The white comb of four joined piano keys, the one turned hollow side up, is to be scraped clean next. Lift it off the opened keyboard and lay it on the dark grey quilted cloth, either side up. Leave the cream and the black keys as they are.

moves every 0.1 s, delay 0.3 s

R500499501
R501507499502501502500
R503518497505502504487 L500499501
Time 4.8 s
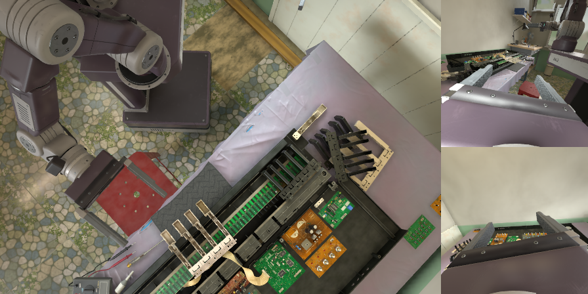C582 R467669238578507438438491422110e437616314 L548720388466507406406509534110e525671444

R505531494508503507500
R507542492511503510474
R508548490513504511500
R508550490514505512487
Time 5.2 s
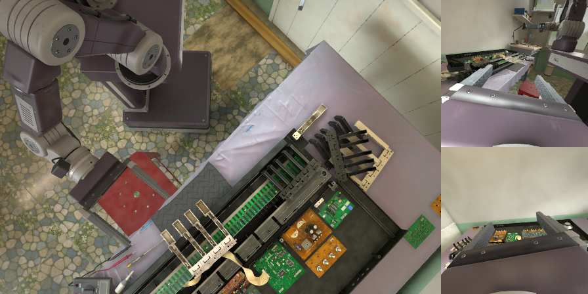C582 R468676237576515436437493423097e438616313 L548720388467507406406509534110e525671444

R508550491514505512500
R508550492514505512487
R507550492514505512500
R507549492514505512487
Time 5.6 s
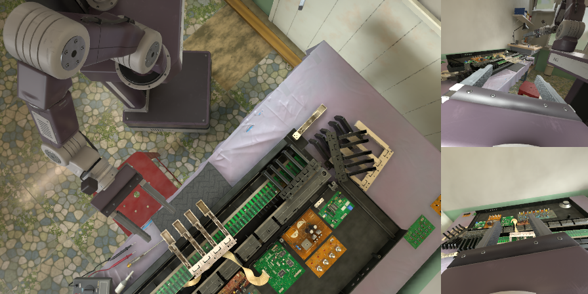C582 R472698232568539438433497426071e440618307 L548720388467507406406509534110e525671444

R507549492514505512500
R507549493514505513487
R506547493513505512500
R506543493512505511500
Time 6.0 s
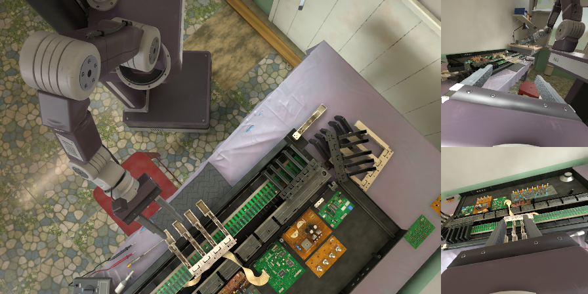C582 R475719228555562444429500430045e444622298 L548720388467507406406509534110e525671444

R505536495510504510500
R503527496507504508500 L499500501
R501515498504503505500
R500505500502501502500
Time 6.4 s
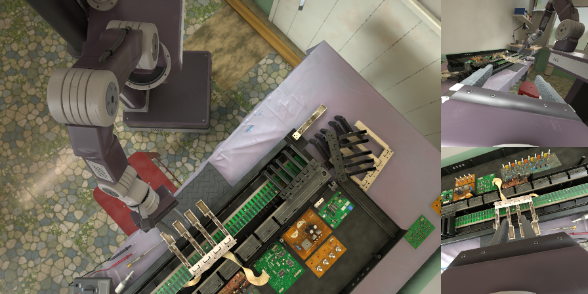C582 R478738225541578454425500434032e451629288 L548720388467507406406509534110e525671444

hold
L499499501
hold
hold
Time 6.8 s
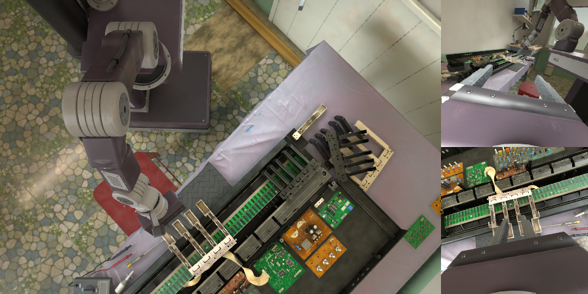C582 R479742224537582456424500436032e454631286 L548720388467507406406509534110e525671444

hold
R499498502
hold
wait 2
R500506494
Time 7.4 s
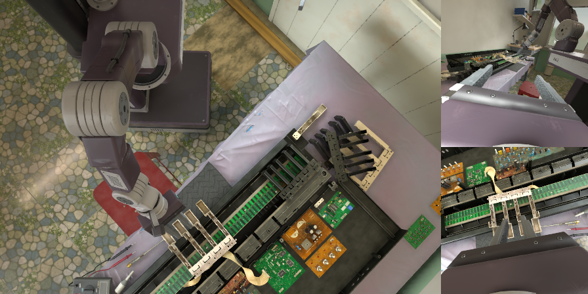C582 R479742225537582456424500436032e453631286 L548720388467507406406509534110e525671444

R501514488
R505522484
R508525483
R509524485
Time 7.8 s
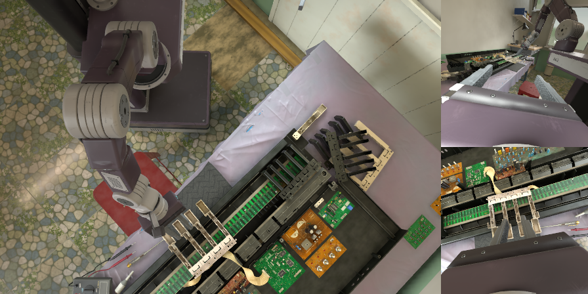C582 R479745222537582456424500436032e454634283 L548720388467507406406509534110e525671444

R509521488
R508516491
R506513493
R504509495
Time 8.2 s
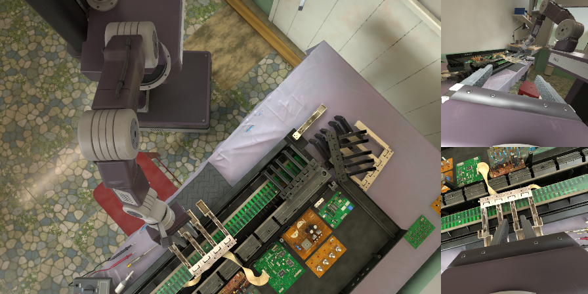C582 R483756216537582457424500435032e456644276 L548720388467507406406509534110e525671444

R502505497
hold
R500499500
hold
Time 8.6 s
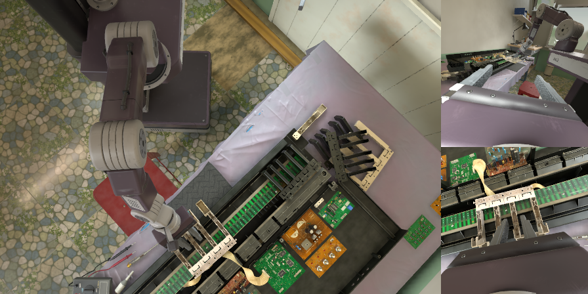C582 R485761213537582456424500436032e458649273 L548720388467507406406509534110e525671444

R499499501500500500468
R499499501
hold
hold
hold
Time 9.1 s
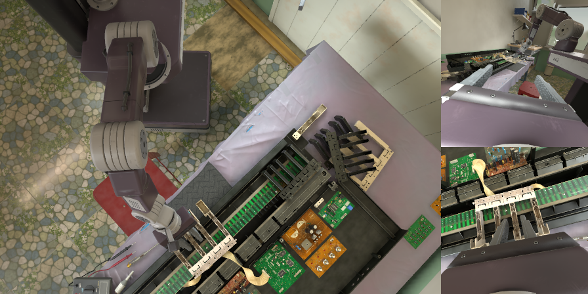C582 R485761213537582456424500436012e458649273 L548720388467507406406509534110e525671444

hold
R498489506
R495480513500499500500
R490480527500498499500
R485486541500498499500
R483493547500498500500
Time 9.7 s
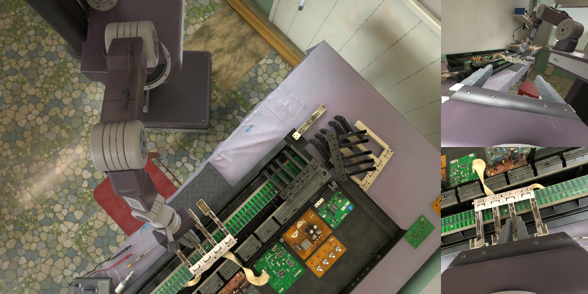C582 R485758214536582456424500436012e457645276 L548720388467507406406509534110e525671444

R483501548500497500500
R483510547501497500500
R485517543501498500500
R489520530
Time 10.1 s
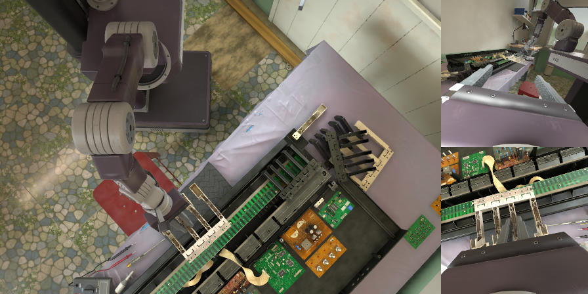C582 R479753231538582456425499433013e452637281 L548720388466507406406509534110e525671444

R493519516
R497511507
R499504503
hold
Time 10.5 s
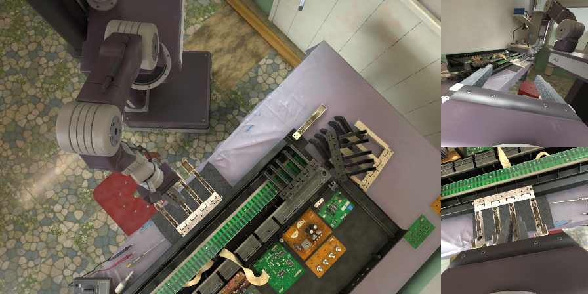C582 R473760246539582458427500432013e447642278 L548720388467507406406509534110e525671444

hold
R500503501
R500508501
R500512500
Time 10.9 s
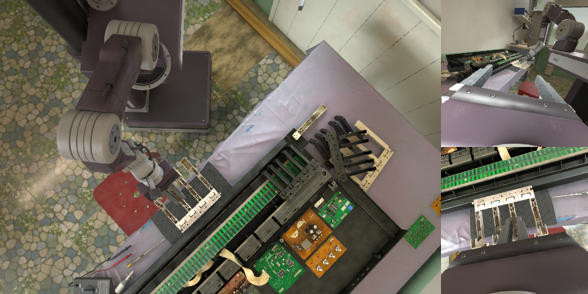C582 R473763246539582458427500432013e447643277 L548720388467507406406509534110e525671444

R500513500
R500512501
R500510501
R499506501
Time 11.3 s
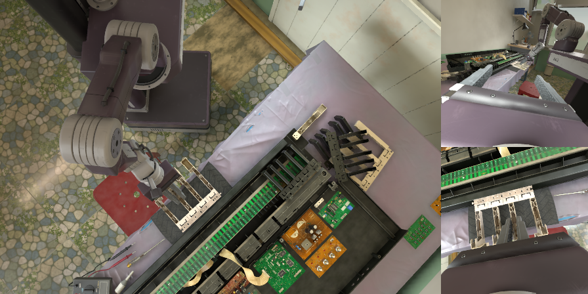C582 R473767246539582458427500432013e447648274 L548720388467507406406509534110e525671444

R499503501
R499501501
hold
hold
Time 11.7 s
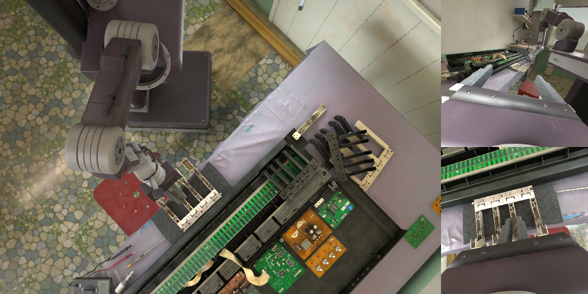C582 R473771246539582458427500432013e446652272 L548720388467507406406509534110e525671444

R500499501500500500516
hold
hold
hold
R499498501
